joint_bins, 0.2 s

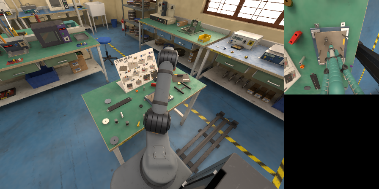R joints 36 13 45 81 -17 63 -16, 473 -421 76, 0 0 -100, -76 -65 0, 16. Torso joints 727. Base. Camera 5 122 761, 56 -40 -72, -58 -81 0

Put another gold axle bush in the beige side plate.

127 128 130 129 129 125 129 18 128 128 128 128
